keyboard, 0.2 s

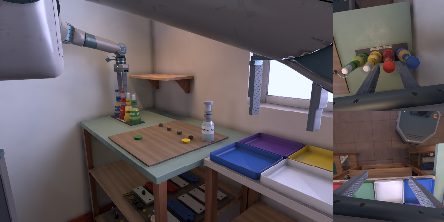R 242 122 441, 0 100 0, -43 0 90, 128. L -293 176 1391, 0 100 0, -61 0 79, 55. Base. Camera 374, -1 23 97, 100 3 0

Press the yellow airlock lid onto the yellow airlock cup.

-
